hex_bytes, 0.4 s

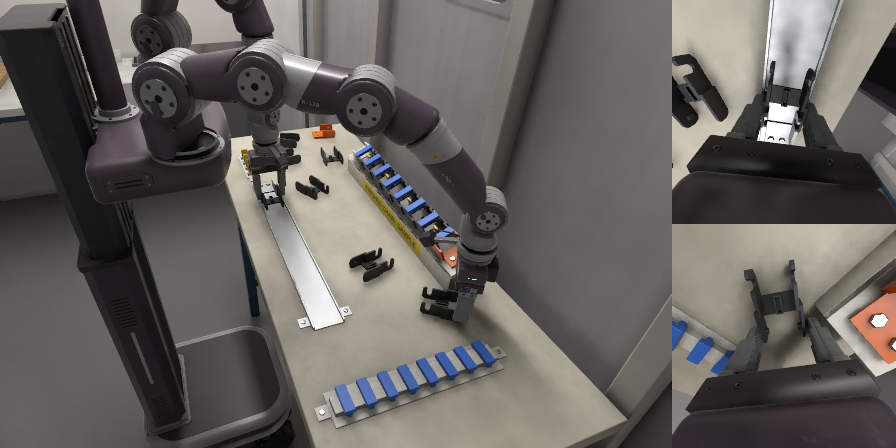R 262 630 603, 0 100 0, 25 0 97, 65. L -169 628 1005, 0 100 0, -93 0 -36, 55. Base. Camera 658, 1 59 81, 100 -2 0

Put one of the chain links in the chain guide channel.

7F97EE816800800800B957FF80180B7FC7F77FD203800800800
